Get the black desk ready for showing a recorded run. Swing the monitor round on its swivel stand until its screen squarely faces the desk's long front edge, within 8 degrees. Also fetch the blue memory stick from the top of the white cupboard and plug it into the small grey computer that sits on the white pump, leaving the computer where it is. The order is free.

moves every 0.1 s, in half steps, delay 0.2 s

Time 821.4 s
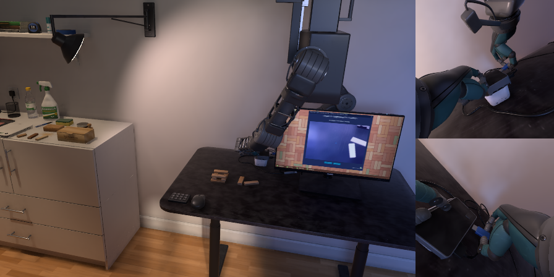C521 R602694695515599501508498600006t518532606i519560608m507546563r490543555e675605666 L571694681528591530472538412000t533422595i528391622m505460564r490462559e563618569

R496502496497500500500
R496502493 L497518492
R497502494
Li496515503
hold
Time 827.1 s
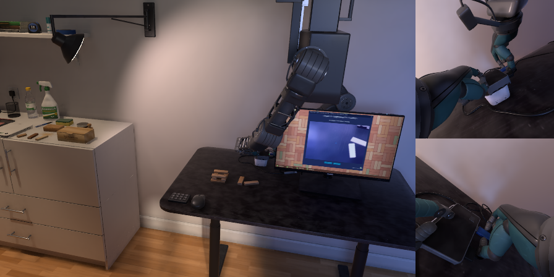C521 R598696694500600500518499598011t518529607i518564608m507545567r490542559e675605667 L571694681528591530472537411000t533422595i529390621m505460564r490462559e563618569

R528498499485484502500m500499505 L500516494i497513504
R526502505485486502500m500499504r500499503
R517506514490490502500
R509508522r500500501
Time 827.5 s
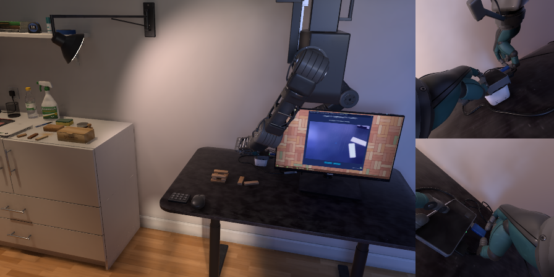C521 R602695694499600492509508599011t518529607i517565608m507544573r490541565e680599671 L571694681528591529472537411000t533422595i529390621m505460564r490462559e563618569

R502508521
R495504512e495502514
R492500503e495504512
R489500503
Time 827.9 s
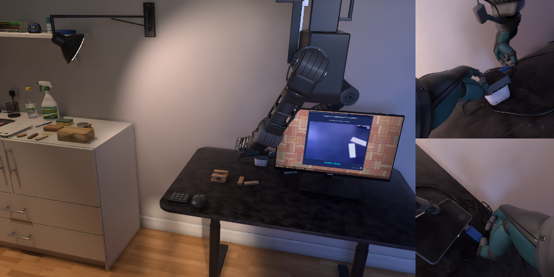C521 R603697697499599490507510599011t517529607i517565608m507544574r490541566e680598675 L571694681528591529472537411000t533422595i529390621m505460564r490462559e563618569

R487500502t501500499
R486498501
R485498502
R483498503t504500500
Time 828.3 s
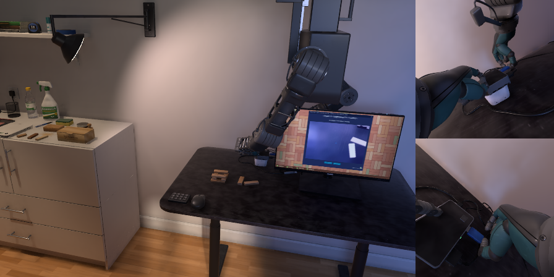C521 R602697697499599490507510599011t515529606i517565608m507544574r490541566e679599675 L571694681528591530472537411000t533422595i528390621m505460564r490462559e563618569

R483498503
R482498502t505500500
R485498502t505501500
R486498501t506500500
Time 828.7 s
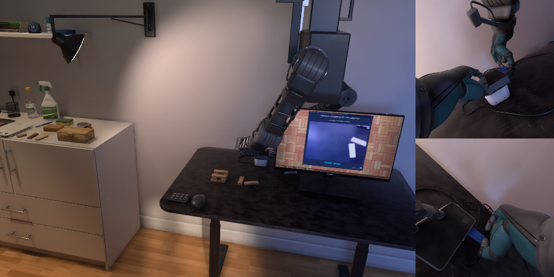C521 R600697698499600490507510599011t515529606i517565608m507544574r490541566e678600676 L571694681528591530473537411000t533422595i528390621m505460564r490462559e563618569

Li499514504
Rt507500500
Li500514504
R492498500t508500500 L500516494
R496498499t508500501 L500514494
R503498497 L500512494i500513503e487492505
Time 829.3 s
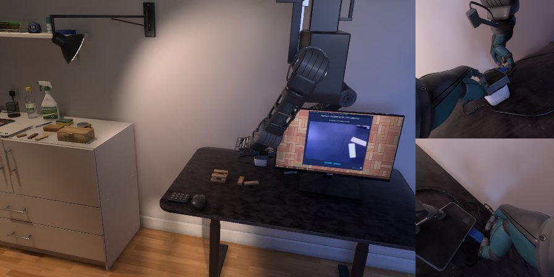C521 R600697698499599490507510599010t515529606i517565608m507544574r490541566e678600676 L571694681528591530473537411000t533422595i527390621m505460564r490462559e563618569

R506498497t507500500 L500510494i500513503e482492505
R506498497 L498508493i500512503e482492502
R508496497t503500500 L500508492i500512503e485494502
R507490496 L498506493e486494501
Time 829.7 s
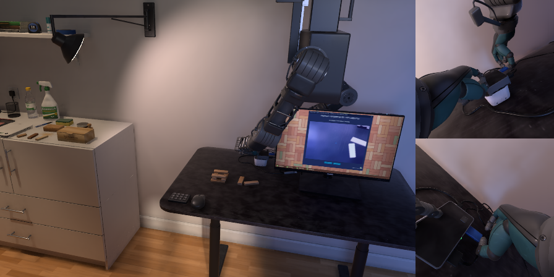C521 R602696698499599490507510599011t521529607i517565608m507544574r490541566e680599675 L571694681528592529473537411000t533422595i528392622m505460564r490462559e561617569

R506480497t500501500 L500506494i500511503e486494501
R503468497t497500500 L500498494e483494498
R503456497t495500500 L500486494
R490448496 L498466493i499507502
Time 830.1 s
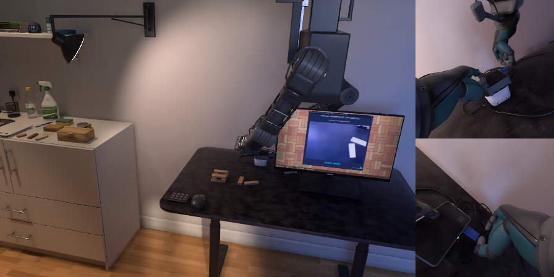C521 R603693698499600490507510599010t522529607i517565608m507544574r490541566e682597675 L570693681527592528472535411000t533422595i529394622m505460564r490462559e558616568

R470444494e499500507 L497442492i498506501
R454442493 L486422476i500491498e446486447
R447442492500498500500 L476412456i500489497e441482426
R453448489 L472414439501502499500i501489497e440476417
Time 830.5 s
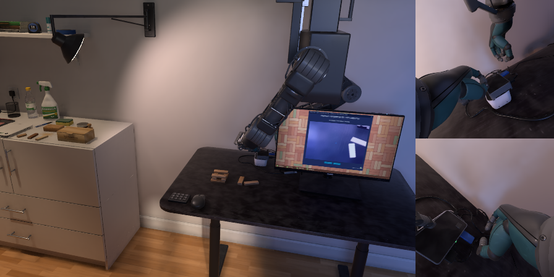C521 R599682697499600490507510599010t518529607i517565608m507544574r490541566e682596676 L570685679526593527472534410000t533422595i528404625m505460564r490462559e549614561

R459456492 L474418437e448474421
R466464496 L477430448
R476472497 L483448462
R486482498 L492470476
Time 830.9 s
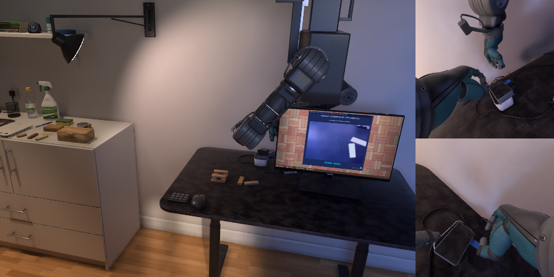C521 R590671695499599490507510599010t518529607i517565608m507544574r490541566e678600677 L564668667526593527471534410000t533422595i529391622m505460564r490462559e538609545

R493492499 L497488489
hold
hold
L500500500
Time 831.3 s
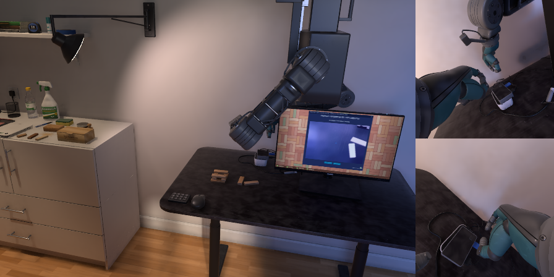C521 R587668695499600490507510599010t518529607i517565608m507544574r490541566e677602677 L563662663527593527472534410000t533422595i529391621m505460564r490462559e537607541

hold
hold
hold
hold
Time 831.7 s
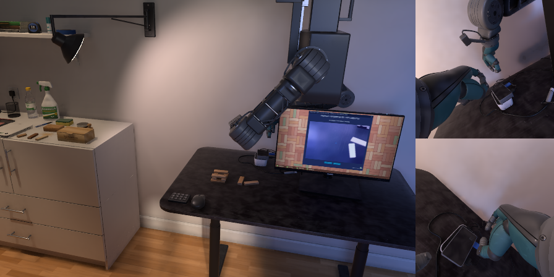C521 R587668695499600490507510599010t518529607i517565608m507544574r490541566e677602677 L563662663527593527471534410000t533422595i529391621m505460564r490462559e537607541

hold
hold
hold
hold
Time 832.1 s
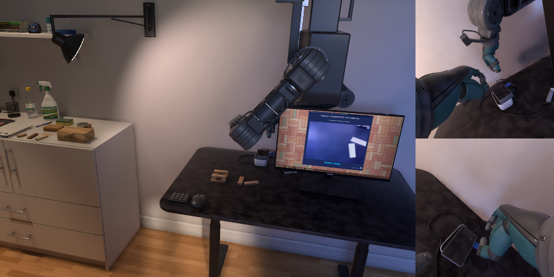C521 R587668695499600490507510599010t518529607i517565608m507544574r490541566e677602677 L563662663527593527471534410000t533422595i529391621m505460564r490462559e537607541

done
